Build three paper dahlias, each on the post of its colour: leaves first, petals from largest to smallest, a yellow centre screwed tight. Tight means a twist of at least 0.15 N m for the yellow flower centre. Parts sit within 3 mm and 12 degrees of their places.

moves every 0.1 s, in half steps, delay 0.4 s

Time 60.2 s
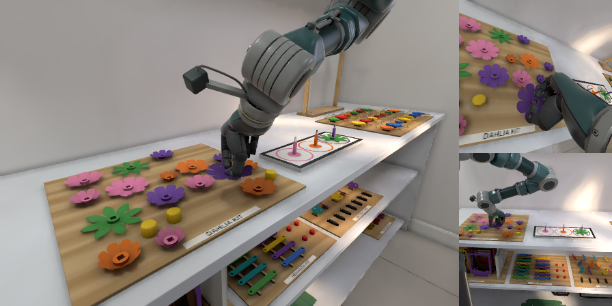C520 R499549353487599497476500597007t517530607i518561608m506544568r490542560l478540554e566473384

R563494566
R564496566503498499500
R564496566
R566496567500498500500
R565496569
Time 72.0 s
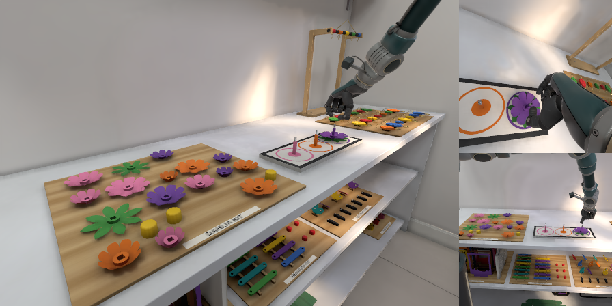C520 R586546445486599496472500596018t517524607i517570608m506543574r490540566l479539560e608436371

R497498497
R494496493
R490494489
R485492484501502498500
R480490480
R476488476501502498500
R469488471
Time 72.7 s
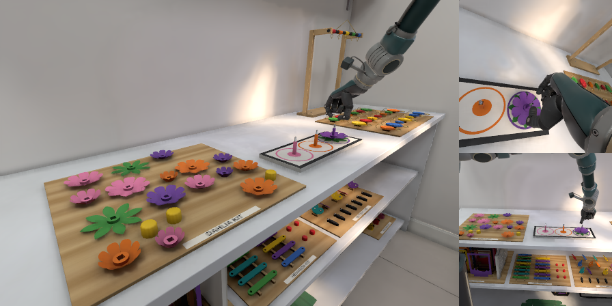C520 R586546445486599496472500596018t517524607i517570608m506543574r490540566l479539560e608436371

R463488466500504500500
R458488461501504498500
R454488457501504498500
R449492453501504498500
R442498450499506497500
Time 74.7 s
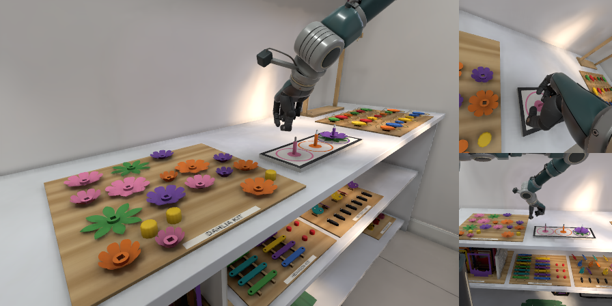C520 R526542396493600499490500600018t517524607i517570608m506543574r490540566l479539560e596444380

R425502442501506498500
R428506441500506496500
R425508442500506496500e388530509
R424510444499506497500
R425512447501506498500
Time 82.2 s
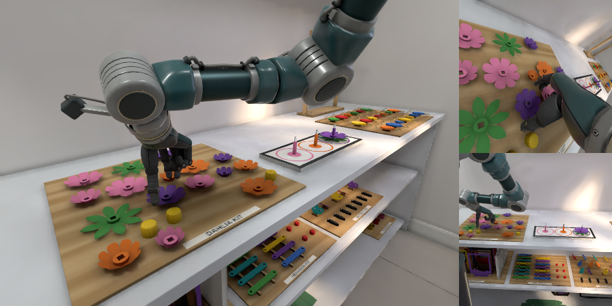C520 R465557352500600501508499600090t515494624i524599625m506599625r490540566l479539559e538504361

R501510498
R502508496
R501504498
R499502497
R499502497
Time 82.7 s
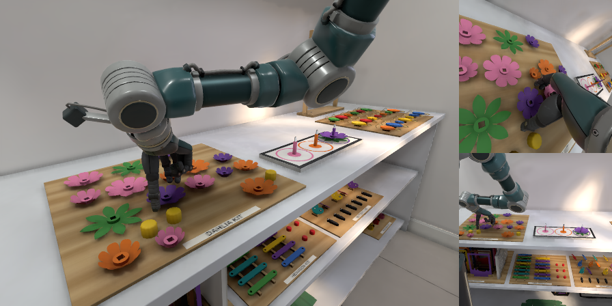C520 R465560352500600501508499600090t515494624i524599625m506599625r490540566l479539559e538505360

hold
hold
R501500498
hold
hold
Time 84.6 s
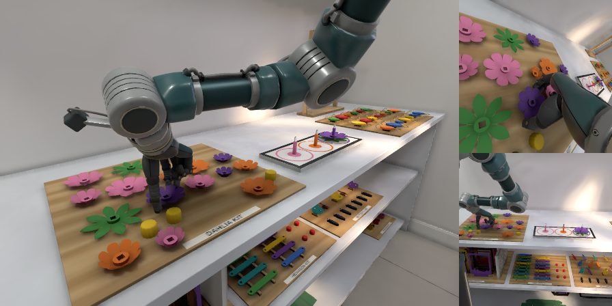C520 R464561352500600501508499600074t515501625i524590626m506590625r490540565l479539559e538506360

hold
hold
hold
R501496498
R501494498
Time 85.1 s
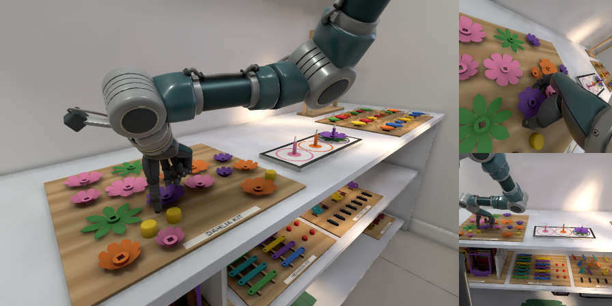C520 R464561352500600501508499600073t515501625i524589626m506588625r490541561l479540556e538506360

R501488498
R502484496
R501478498
R501474498
R501472498
R499472497498500499500t501505500m501500500r500500499l500500499
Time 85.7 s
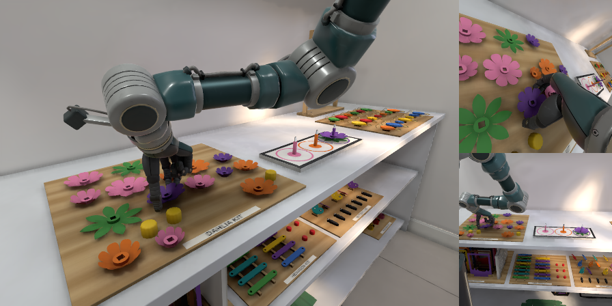C520 R465560352500600501508499600073t515501625i524589626m506588626r490541561l479540556e538505360

R499474497
R499480497
R501488498
hold
hold
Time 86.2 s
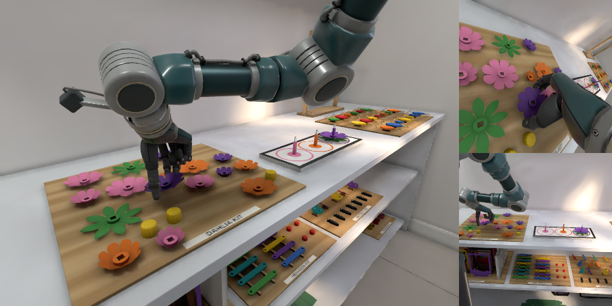C520 R465552352500600500508500600073t515501625i524590626m506588626r490541561l479540555e537504361

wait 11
R503498499
R506496501e504494511
R511494505
R516492509501500503500
R522490514
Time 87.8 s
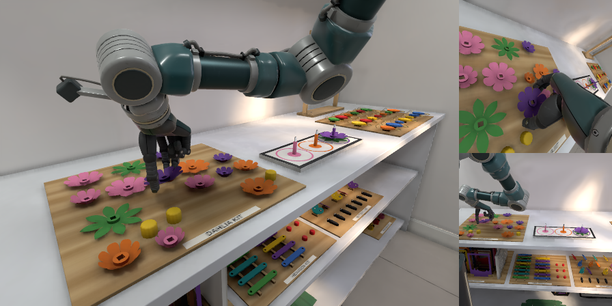C520 R464550352500600500508500600072t515502625i524590626m507588626r490541561l479540555e537504362

R528488517
R532486521
R536484527499500502500
R541482531
R548482535e555470529
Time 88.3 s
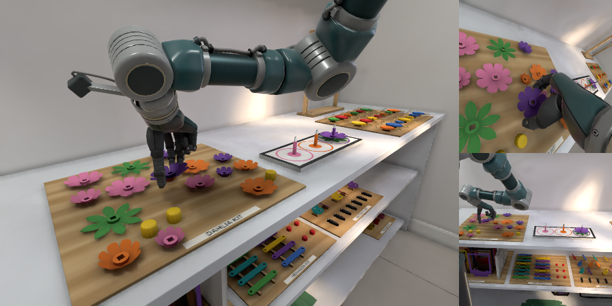C520 R469549355499600500508500600072t515502625i524590626m507588626r490541561l479540555e543502365

R553482539501500503500
R559484544t502504500i500497500m499499500
R567490546499500502500
R570492549498500504500e584440527
R573496553t499504501
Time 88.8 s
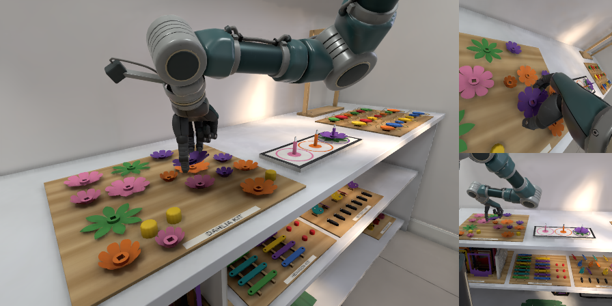C520 R478545362498600499508501600072t515502625i524590626m507588626r490541560l479540555e553497370

R574496555501502503500
R574496555500502504500
R574496555
R574494555499500502500
R575494553498500504500
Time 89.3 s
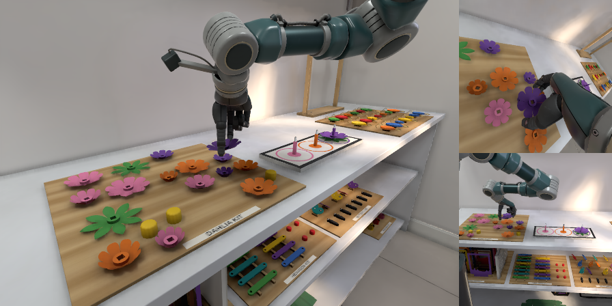C520 R498542377495600499508501600072t516501625i524590625m506588626r490541560l479540555e578480378

R576496556500500504500
R576496556
R576496554501500503500
R576496554500500504500
R576496556
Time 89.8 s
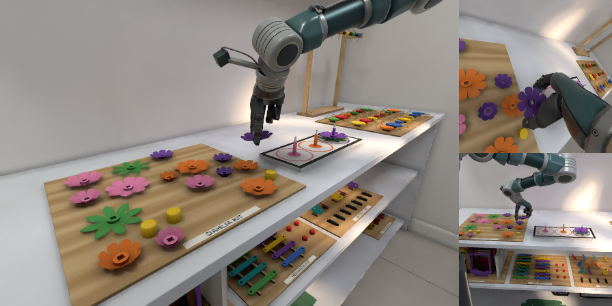C520 R518542392492600498509502600072t515502625i524590625m506588626r490541560l479540555e595455379

R576496556499500502500
R576496556499500502500
R573496557500500504500
R574498555
R574498555501500503500
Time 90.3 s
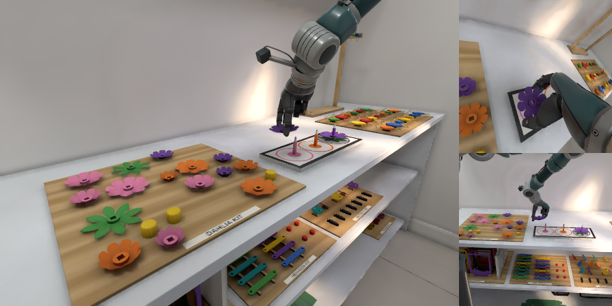C520 R538541408489599498508502600072t515502625i524590625m506588626r490541560l479540555e599431377

R574498555501500503500
R575498553500502504500
R569498551
R563500546499500502500
R556500541
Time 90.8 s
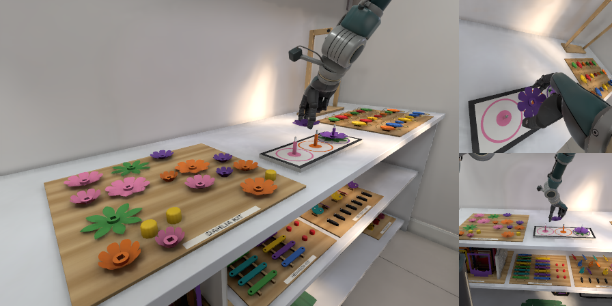C520 R556541421486599498508503600072t515502625i524590625m506588626r490541560l479540555e599423375

R552502536501500503500
R544506533
R540510529
R533510524
R527508519
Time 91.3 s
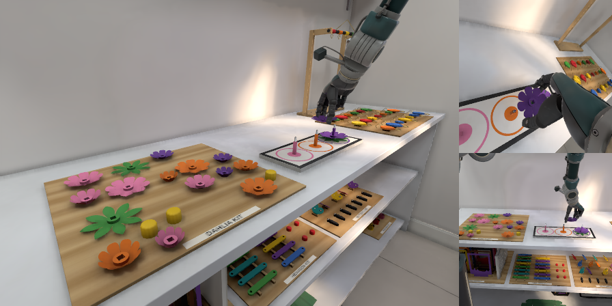C520 R576541436483599497508504600072t515502625i524590625m506587626r490541560l479540555e602423374

R522506514500500500500
R517504512499500502500
R512502508
R507500503
hold
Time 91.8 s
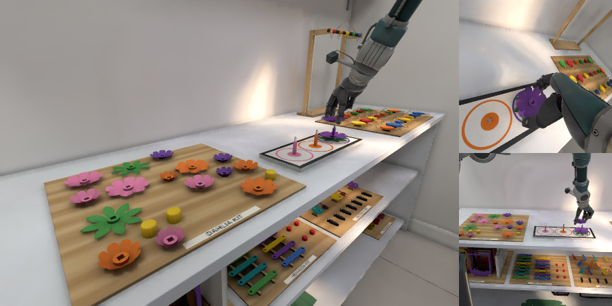C520 R585544443482598498508504600072t515502625i524590625m506587626r490541560l479540555e604428373

hold
hold
hold
R498498499
hold
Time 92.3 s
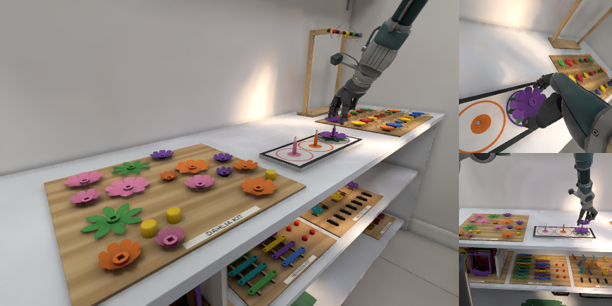C520 R588545445481598497508505600072t515502625i524590625m506587626r490541560l479540555e605430373

R496496498
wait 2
R498498499502500501500
hold
R498500499499500502500
R498500499499500502500
R496502498501498503500
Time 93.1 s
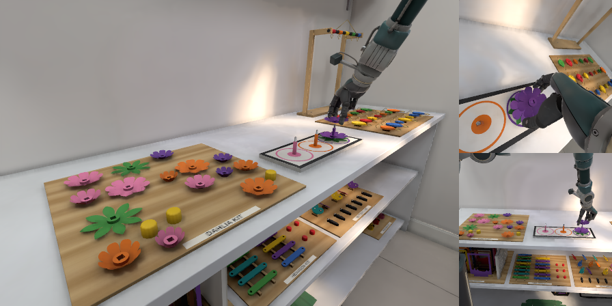C520 R587544445481598497508504600072t515502625i524590625m506587626r490541560l479540555e605430373

R496502498
R496502498
R496504498
R496506498
R499506497
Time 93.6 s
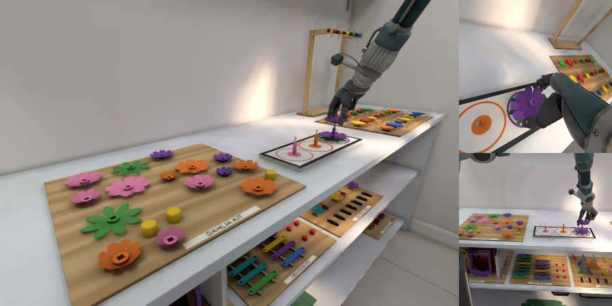C520 R587545445479598498507504600072t515502625i524590625m506587626r490541560l479540555e606432372

R498504499
R498504499
R498504499
R497504497
R497502497
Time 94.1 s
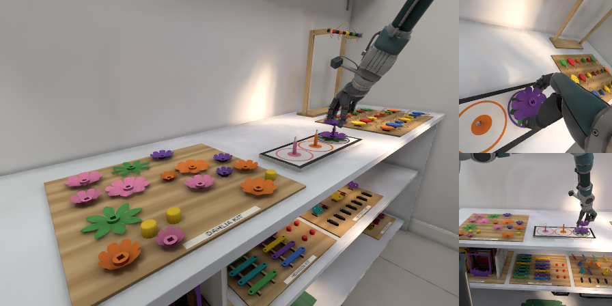C520 R587547445480598498507504600072t515502625i524590625m506587626r490541560l479540555e606434372

hold
hold
hold
R497498497497500501500
hold
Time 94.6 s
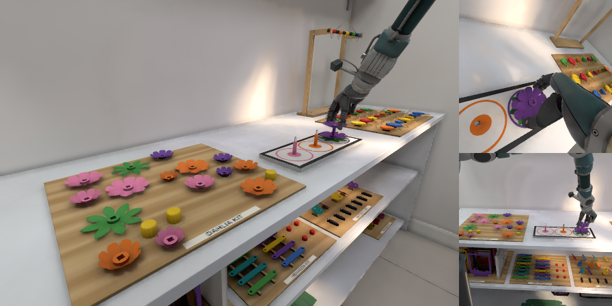C520 R587549445480598498507504600072t515502625i524590625m506587626r490541560l479540555e606435372

R497498497497500501500
hold
R496498498
R498500499
R498500499
R498500499
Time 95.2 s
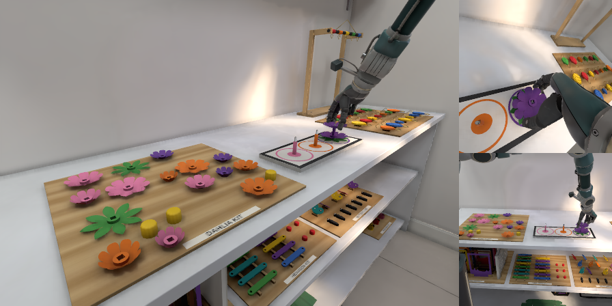C520 R587549445479598496507506600072t515502625i524590625m506587626r490541560l479540555e606436372

R496500498
R497500497
R499502497
R496504498
R496506498t501504500i499497500
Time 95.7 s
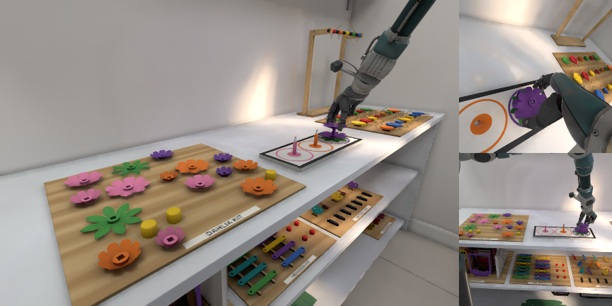C520 R587550445479598496507506600072t515502625i524590625m506587626r490541560l479540555e606436373

R498508499
R498506499
R496506498
R495506496
R495506496
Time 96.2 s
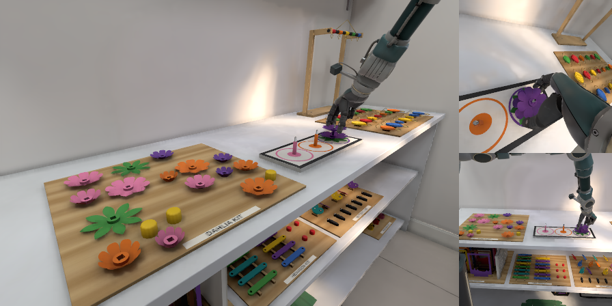C520 R587553445479598496507506600072t516502625i524590625m506587626r490541560l479540555e606439373

R499504497
hold
R497494497
hold
hold
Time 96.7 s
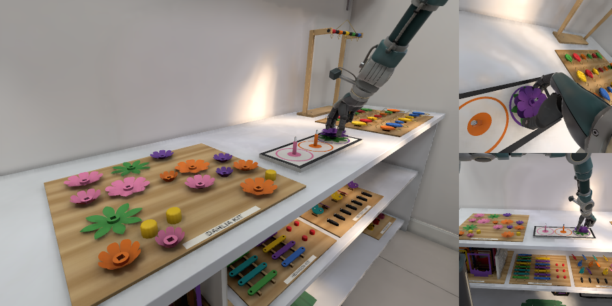C520 R587555445479598496507506600072t516502625i524590625m506587626r490541560l479540555e606441373

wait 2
Rt499504500i500497500
Rt499503500
Rt500501500i500499500
Rt501500500i500501500
Rt501499500m500501500
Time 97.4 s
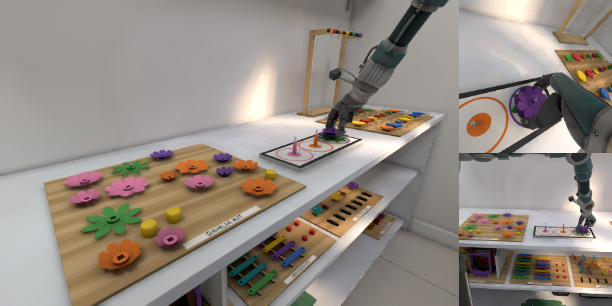C520 R587555445479598496507506600071t516502625i524590625m506587625r490541560l479540555e606442373

Rt500498500i500502500m500502500
Rt500497500i500502500m500504500
Rt500496500i500504500m500505500
Rt500492500i500509500m500512500r500500502l500500502
Rt500495500i500507500r500499503l500500503
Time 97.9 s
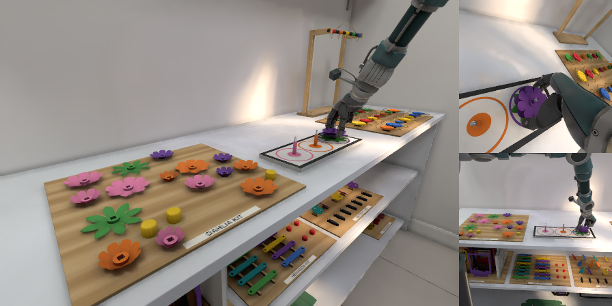C520 R587555445479598496507506600073t516501624i524591625m506587625r490541560l479540555e606442373

Rt499498500i500505500r500499504
hold
Rr500500502l500500502
hold
Rr500500501l500499502
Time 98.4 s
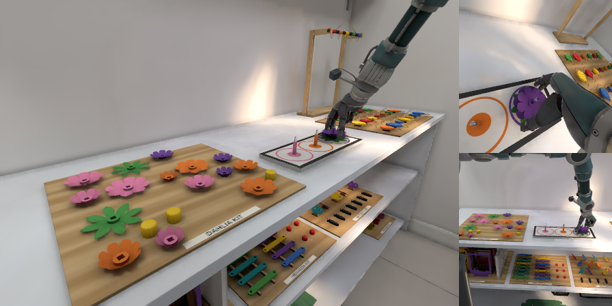C520 R587555445479598496507506600092t516493624i524600625m506600626r491540563l478540557e606442373

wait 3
R497492497
R497488497
R497484497
R499480497
R497472497
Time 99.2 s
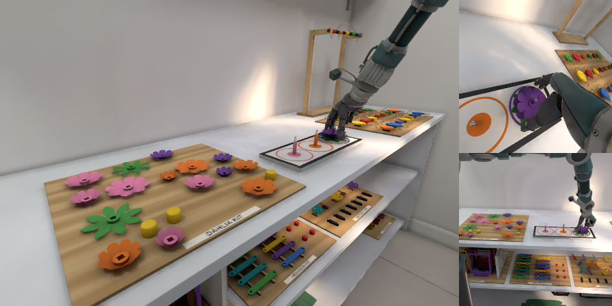C520 R587555445479598496507506600092t515494625i524601625m506601625r491540566l478539560e606442373

R497464497
R497466497498500499500
R496470498
R496474498
R498476499
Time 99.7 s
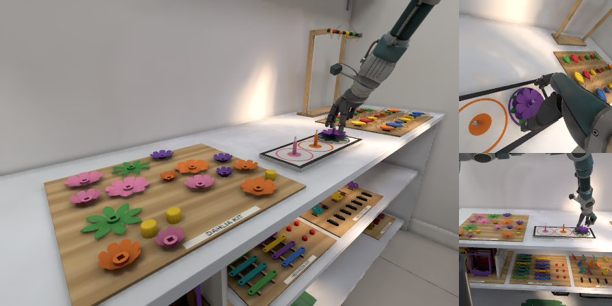C520 R587550445479598496507506600092t515494625i524601625m506601625r491540566l478539560e606437372

R498480499
R498484499
R499490497
hold
hold
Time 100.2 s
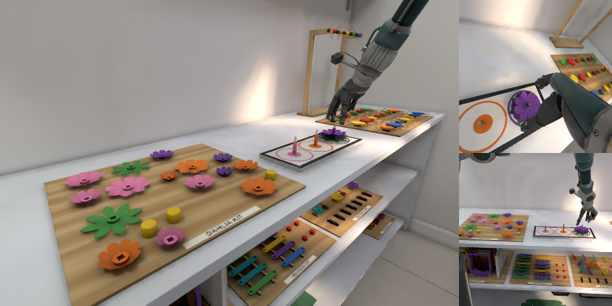C520 R587544445479598495507507600092t515494625i524601625m506601625r491540566l478539560e605430373

R496498498i500499500
R495498498t500504500i500494500m501496500
R491498496
R485496495t500504500i500495500m500495500
R477494492501498498500t500500499i500499500m500499500
R470494489t500508501i499495501m500496500r500500499l501500499
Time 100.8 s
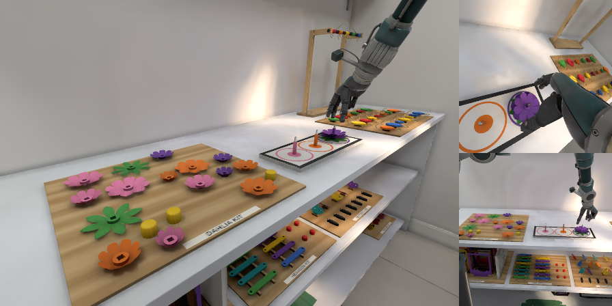C520 R587543445479598495507507600092t515494625i524600625m506601625r491540566l478539560e605429373

R462494487501498498500t500501500i500499500m500498500r499500500l501500500
R454494486503498499500t500507501i500497500m500497500l500500499e487496509
R446494484501496498500t500498500i500502500m500500499r500500501l500500501
R436496482501496498500i500502500m500500499
R430498480502496496500t500497499m500501500
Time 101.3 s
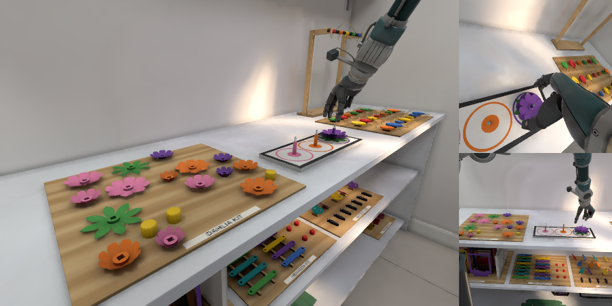C520 R581542443480598495506506600078t515501625i523592626m506595625r491540565l479539559e602426375

R422496478502494496500
R417496476502494496500l500500499
R409498472502494496500
R404500470502494496500
R403502472501494498500
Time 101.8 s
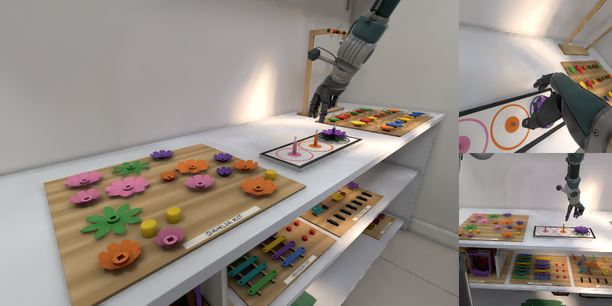C520 R567541440482598496503505600078t515500625i524594626m506594625r490540566l479539560e598424377

R405502472501494498500
R407502473502494496500
R407500473503494497500
R409500472503494497500
R408502471502494496500
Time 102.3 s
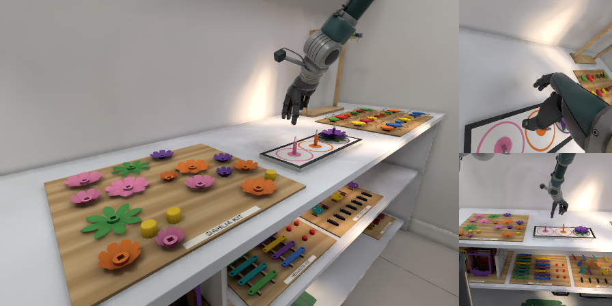C520 R543541434486599496498504600079t515500624i524594626m506594625r490540566l479539559e594429380

R404504474502494496500
R401504475503492497500
R402504474503492497500
R406502471502494496500
R408502472502494496500
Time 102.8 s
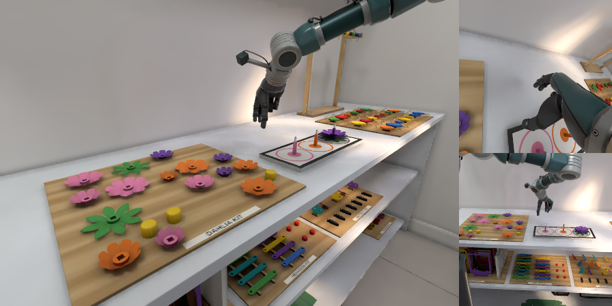C520 R518542427489599496493503600079t515500624i524594626m506594625r490540566l479539559e597462375

R409504472503494497500
R409504472503494497500
R409504472502494496500e418534498
R413506474502494496500
R419510475502494496500
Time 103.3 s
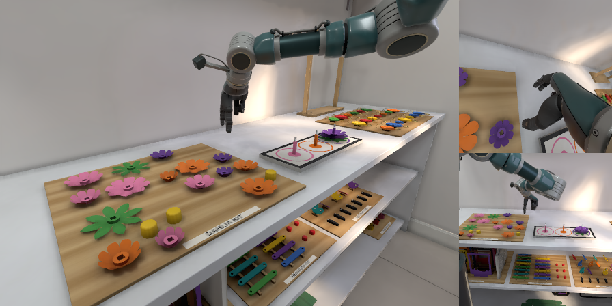C520 R490544421494600497486502599079t515500624i524594626m506594625r490540566l479539559e574488373

R426516475
R433518479503496499500
R440520482503496499500
R447520485503496499500
R456520487501496498500
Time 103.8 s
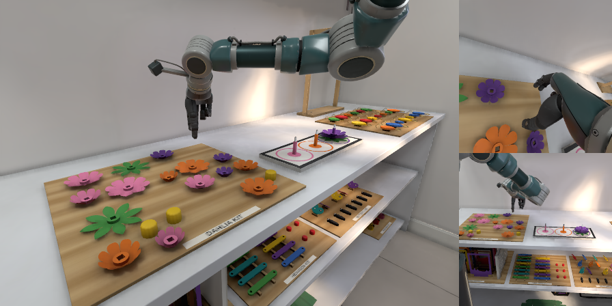C520 R467546415497600498481501598079t515500624i524594626m506594625r490540566l479539559e553496371

R462516487501496498500
R470512489
R478508490
R485504493
R489502495
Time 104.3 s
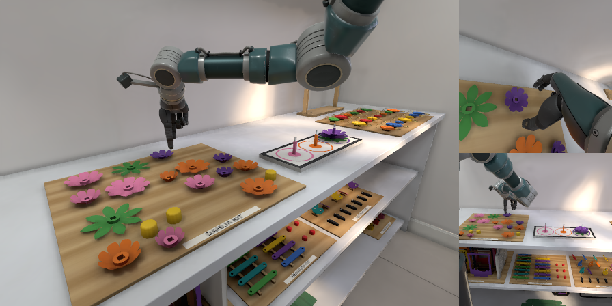C520 R453551411499600499478501598079t515500624i524594626m506594625r490540566l479539559e541498368

hold
hold
hold
hold
R502500496
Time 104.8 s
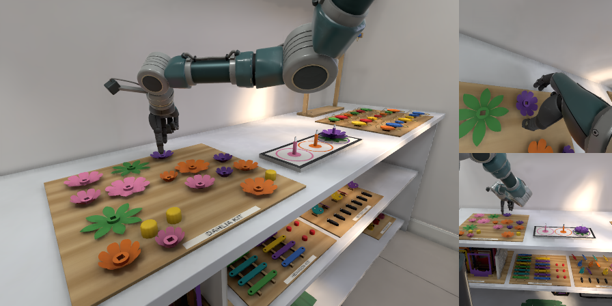C520 R447554410499600499477500597079t515500624i524594626m506594625r490540566l479539559e535499366

R503500497501500498500
hold
hold
R502498496
hold
hold
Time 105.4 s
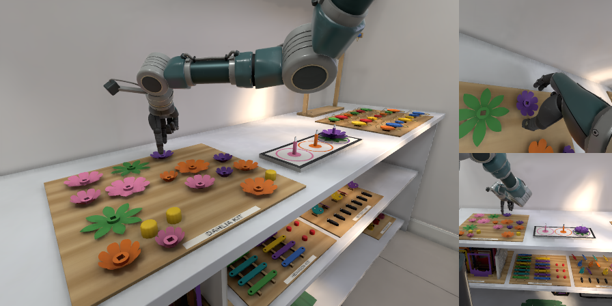C520 R447554410500600500477500597079t515500624i524594626m506594625r490540566l479539559e535499366

R501504498
R499508497
R497508497
R497506497502498501500
R499506497
R501508498
R499508497
R499510497
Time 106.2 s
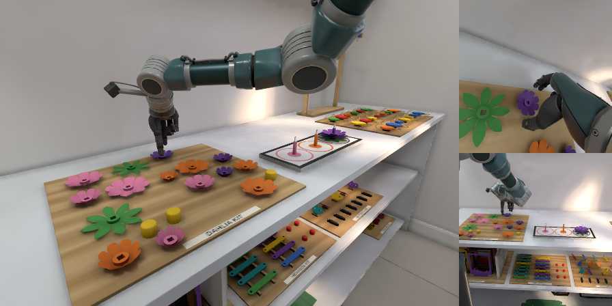C520 R447556410500600500477500597079t515500624i524594626m506594625r490540566l479539559e534499366

R501508498
R501506498
R502504496
R502504496
R501502498
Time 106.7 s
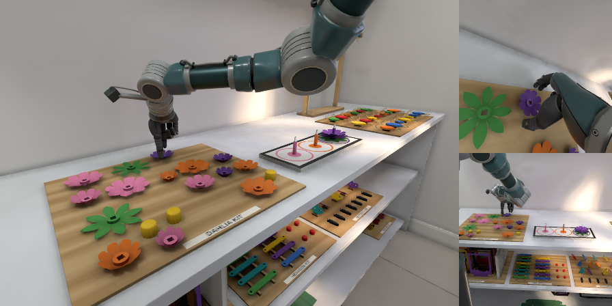C520 R447558410500600500476500597079t515500624i524594626m506594625r490540566l479539559e534500365

hold
hold
hold
Rt500506500i500496500m500495500
hold
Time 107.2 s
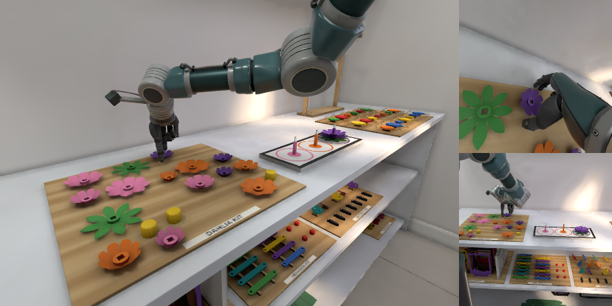C520 R447560410500600500476500597079t515500624i524594626m506594625r490540566l479539559e534500365

Rt500506500i500496500m500495500
Rt500505500i500496500m500495500
Rt500505500i500496500m500495500
Rt500505500i500496500m500495500
Rt499500500i500496500m500499500
Ri500496500
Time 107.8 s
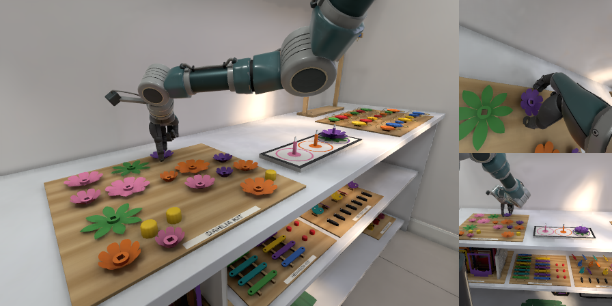C520 R447560410500600500476500597067t515507624i524589626m506588625r490540566l479539559e534500365

Rt500503500i500500499m500499500
Rt501507500i500501500m500498500r500501498l500500498
Rr500500497
Ri500498500m500497499l501500497
Rr500500497l501501498
R501500498t500504500
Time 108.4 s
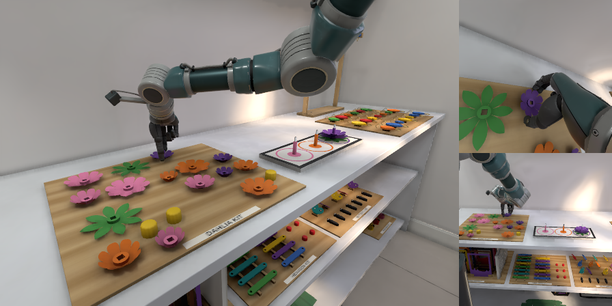C520 R447560410500600500476500597063t514507624i524585625m506586625r490540566l479539559e534500365

Rm500497500l500501499
hold
Rr500501499l500500499
hold
hold
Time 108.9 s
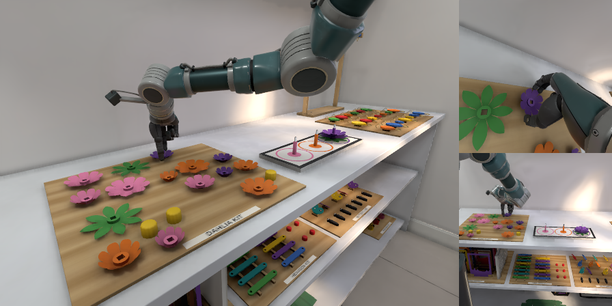C520 R447560410500600500476500597062t515509624i524586625m506586625r490540562l479540556e534500365

R502498496
R502496496
hold
R501494498
R501486498e500492509
R501478498t500505500i500498500m500497500
R501474498t500504500i500497500m500497500
R505470498
